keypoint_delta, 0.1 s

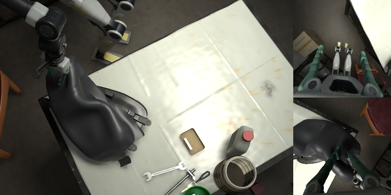R -358 1269 490, -14 97 -18, -89 -4 45, 1. L 158 1148 1115, 0 100 0, -28 0 -96, 124. Camera 1541, 0 95 31, 100 0 0

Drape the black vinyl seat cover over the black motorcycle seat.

R518459483510495482518498477
